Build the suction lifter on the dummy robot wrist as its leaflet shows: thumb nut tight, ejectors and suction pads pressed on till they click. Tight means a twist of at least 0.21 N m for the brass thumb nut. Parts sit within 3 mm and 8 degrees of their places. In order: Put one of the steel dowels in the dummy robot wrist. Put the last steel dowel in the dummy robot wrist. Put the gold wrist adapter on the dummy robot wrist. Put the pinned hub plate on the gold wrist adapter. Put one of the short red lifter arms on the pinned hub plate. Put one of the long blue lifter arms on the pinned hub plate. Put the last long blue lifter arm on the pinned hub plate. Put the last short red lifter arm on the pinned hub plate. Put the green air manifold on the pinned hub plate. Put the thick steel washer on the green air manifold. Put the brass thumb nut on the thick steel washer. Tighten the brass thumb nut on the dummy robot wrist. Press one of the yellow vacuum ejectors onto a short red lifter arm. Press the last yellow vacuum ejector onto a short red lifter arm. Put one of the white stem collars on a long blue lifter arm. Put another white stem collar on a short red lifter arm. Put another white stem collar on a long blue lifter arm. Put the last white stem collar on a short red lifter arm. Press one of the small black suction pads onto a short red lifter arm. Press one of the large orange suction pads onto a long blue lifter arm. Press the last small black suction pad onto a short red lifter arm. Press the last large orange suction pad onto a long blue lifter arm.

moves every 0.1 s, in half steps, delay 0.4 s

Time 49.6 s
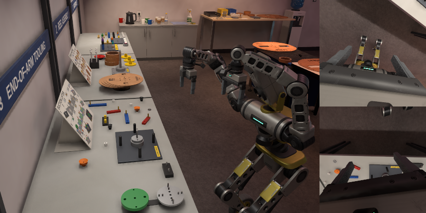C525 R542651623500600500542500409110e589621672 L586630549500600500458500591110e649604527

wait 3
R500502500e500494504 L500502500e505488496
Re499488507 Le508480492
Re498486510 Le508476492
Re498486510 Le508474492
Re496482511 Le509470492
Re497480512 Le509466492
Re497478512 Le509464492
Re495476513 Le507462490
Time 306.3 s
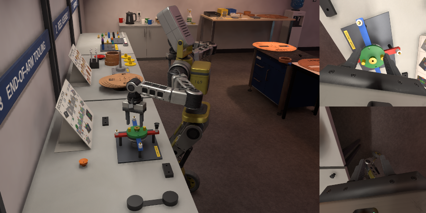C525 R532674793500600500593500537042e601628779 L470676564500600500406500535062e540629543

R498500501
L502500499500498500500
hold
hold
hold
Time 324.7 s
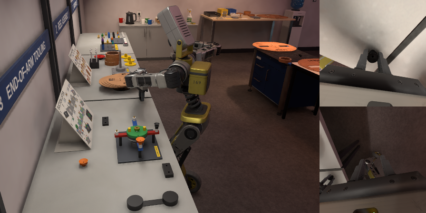C525 R540674794500600500595500532042e609628776 L471716729499600500449499586025e461651659

L486464414
L486472403499496498500
L486480399
L485482395497496499500
L485482395
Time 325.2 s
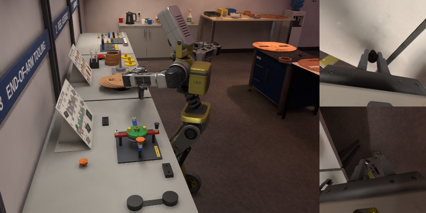C525 R540674794500600500595500532042e609628776 L470710723499600501448499586023e456648652

L485484395499496498500
L486484397500496500500
L486484397498496501500
L485484395
L485484395499496498500
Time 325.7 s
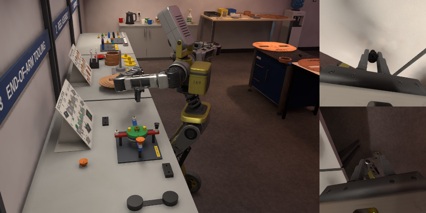C525 R540674794500600500595500532042e609628776 L465703695499600500446499584022e447644625

L483482396
L484482398497496499500
L486482397498496501500
L486484397
L486484397499498498500
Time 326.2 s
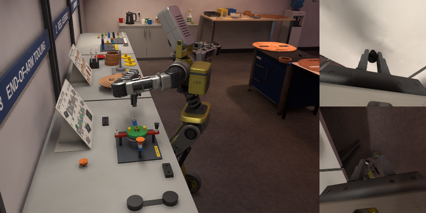C525 R540674794500600500595500532042e609628776 L461699667499600501443499582022e450640595

L486484397499496498500
L484484398498496501500
L486484397498496501500
L484482398
L484482398500496500500
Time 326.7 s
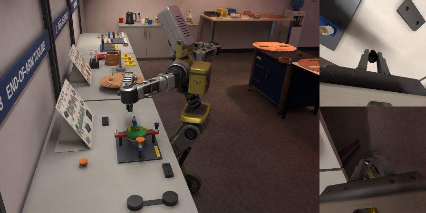C525 R540674794500600500595500532042e609628776 L456694639500600501441499580022e467636567

L483484396
L486484397497496499500
L486484397497496499500
L484484400500496500500e557498486
L486488408e546502491
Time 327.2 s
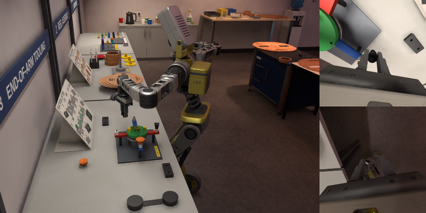C525 R540674794500600500595500532042e609628776 L452689611499600501438499578022e491632550

L488492422498498501500e533502494
L492498442498498501500
L495504463
L496506482
L499508492
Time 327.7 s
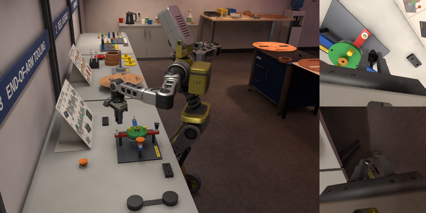C525 R540674794500600500595500532042e609628776 L447685583499600501435499576022e509631545

L499506498
hold
hold
hold
L501502502
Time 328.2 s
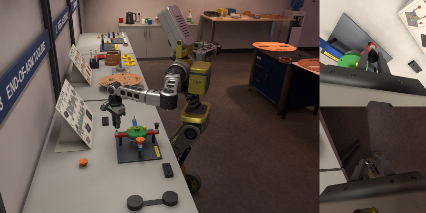C525 R540674794500600500595500532042e609628776 L446686574499600500435499576025e512631544

hold
L502504499
L502508499
L500510500
L500510500
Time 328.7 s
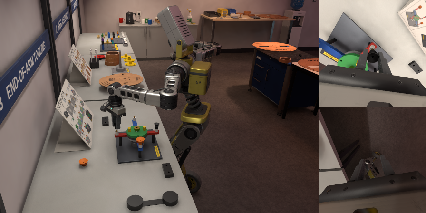C525 R540674794500600500595500532042e609628776 L446686574499600500435499576028e512631544

L500510500
L500510500
L500510500
L500510500
L500510500
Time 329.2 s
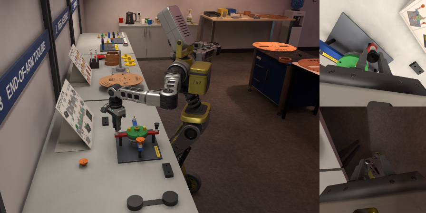C525 R540674794500600500595500532042e609628776 L446688574499600500435499576028e512630544

L500512500
L500516500
L500520500
L500522500
L500526500
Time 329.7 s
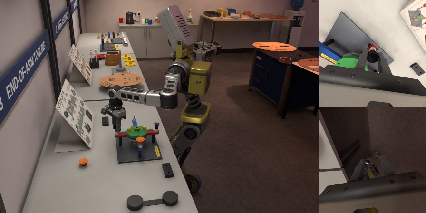C525 R540674794500600500595500532042e609628776 L446690574499600500435499576028e512630544

L500530500
L497502499
hold
hold
L497502499
hold
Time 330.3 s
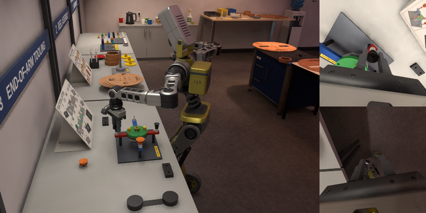C525 R540675794500600500595500532042e609628776 L446691574498600500435499576028e512630544

hold
L500500500500500500500
hold
hold
hold
L500500500499500498534
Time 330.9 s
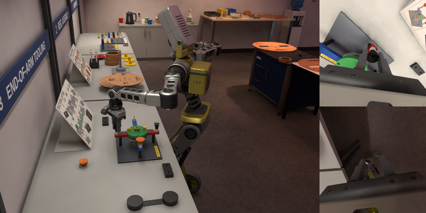C525 R540674794500600500595500532042e609628776 L446690574499600501435499576028e512630544

hold
hold
hold
hold
hold
L500498500
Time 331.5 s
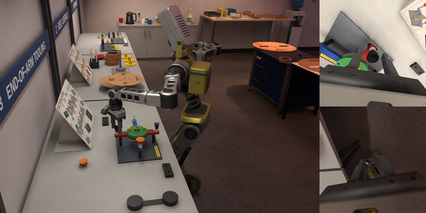C525 R540674794500600500595500532042e609628776 L446690574499600501435499576063e512630544

L500484500498500501500
L497468497498494501500
L486460482501478497500
L472466466505462496500
L459492452507446495500
L452516445507436495500
L450530441507434495500
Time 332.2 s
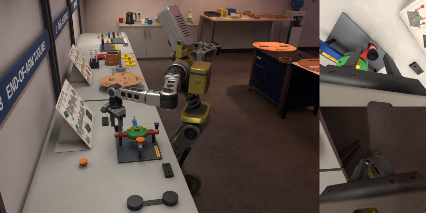C525 R540674794500600500595500532042e609628776 L446687574499600500433499574062e512630544

L448532442507432497500
L448534442508432499500
L446534443507432501500
L446534441507432501500
L446532441508432503500
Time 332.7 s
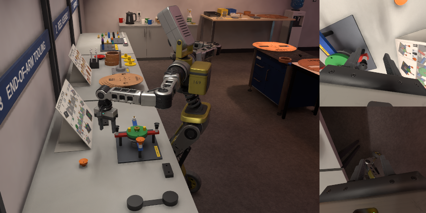C525 R540674794500600500595500532042e609628776 L435686561502600506406500533062e505630545

L448532440506434504500
L448532442504436505500
L456532449504444505500
L465530461504456505500
L477524473502472504500
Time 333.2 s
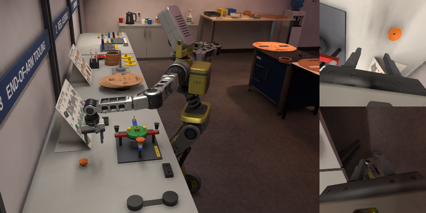C525 R540674794500600500595500532042e609628776 L420695546496599515405501469062e493632549

L486518484499486503500
L495510493498494501500
hold
hold
L498518501
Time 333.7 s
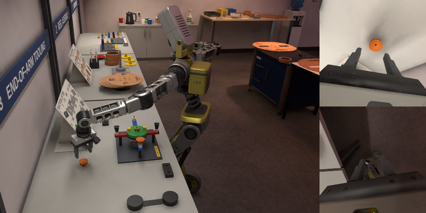C525 R540674794500600500595500532042e609628776 L410703534486598515428501430062e482636554

L498536501501502502500
L500546500
L500546500
L500534500
L500522500
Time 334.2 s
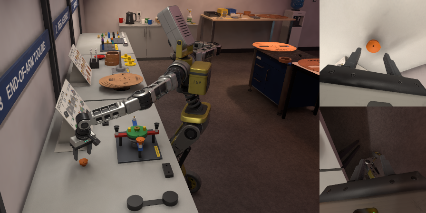C525 R540674794500600500595500532042e609628776 L409705533485598514430500428062e481637555

L500510500
hold
hold
hold
L500500500500500500460
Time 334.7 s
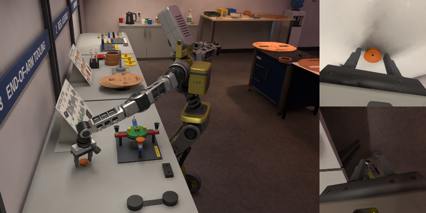C525 R540674794500600500595500532042e609628776 L409715533485598515430500429062e478641557

L500500500500500500460
L500500500500500500460
L500500500500500500490
L500490500500500500490
L500472500500500500490
L502446504500502500490
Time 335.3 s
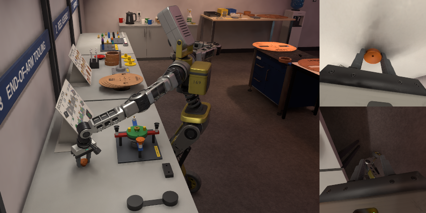C525 R540674794500600500595500532042e609628776 L409716533485598515430500429041e478642558

L506420508500504500490
L515408520500510500490
L523406533500516500490
L535418550500526500500
L545436568502534499500
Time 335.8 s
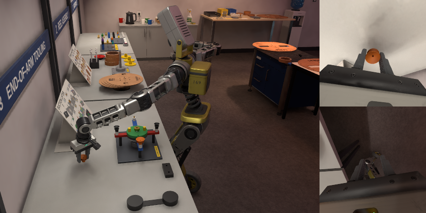C525 R540674794500600500595500532042e609628776 L409707534485598515429500430034e481639556

L555454581501540497500
Re501500502 L560468587501544497500e550500485
L561474589502546499500
L560478592502546499500
L562478591502546499500
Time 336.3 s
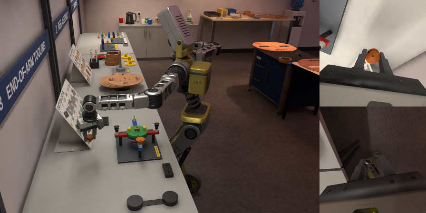C525 R540674794500600500595500532042e609628776 L418686547488598517415499447033e495632548

L562478591503546497500
L561476589503546497500
Re500498500 L561478589502548499500e508506499
L562478591502548499500
L562478591501546497500
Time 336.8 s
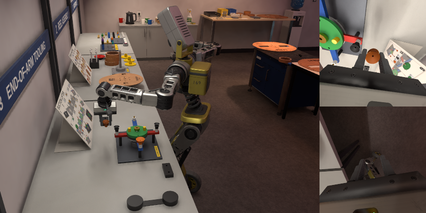C525 R540674794500600500595500532042e609628776 L435678570496598520401499487033e507631545

L562478591501546497500
L561480589504546498500
L559496585504544498500
L554524579501542497500
L543548562501532497500
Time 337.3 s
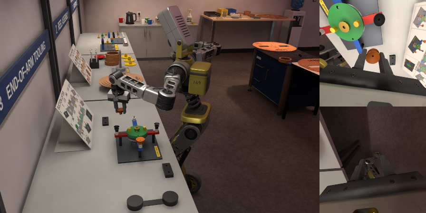C525 R540674794500600500595500532042e609627776 L452672594505598519405500530033e509631545

L525560537501518497500
L512556517502508499500
L505540507
L501524502
L500514500
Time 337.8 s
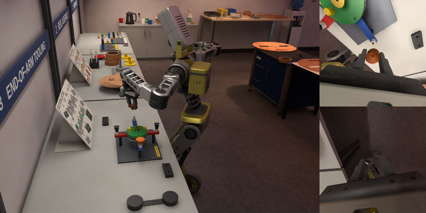C525 R540674794500600500595500532042e609627776 L466677613513598516421500561033e501631546

L500508500500502500490
L498502501500502500490
L498500501500500500490
L499500498500498500490
L499500498500500500490
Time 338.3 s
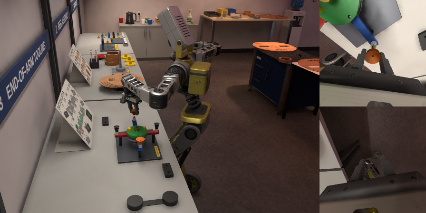C525 R540674794500600500595500532042e609627776 L467686615513598516422500563037e501631546

L500500500500500500490
hold
hold
hold
hold
